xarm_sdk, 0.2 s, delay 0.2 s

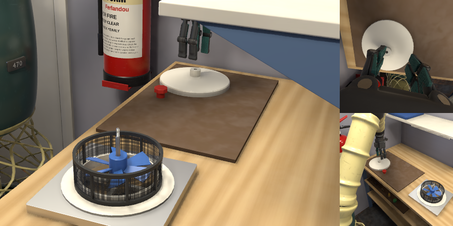R 574 270 878, 1 0 -100, 0 -100 0, 60. Camera 1094 -802 1242, -44 80 -42, 87 49 4
arm.set_servo_cartesian([574.2, 269.8, 878.4, 179.8, -0.4, 0.0])
arm.set_gripper_position(457)

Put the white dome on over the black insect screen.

arm.set_servo_cartesian([566.7, 303.0, 850.9, 180.2, -0.4, 0.0])
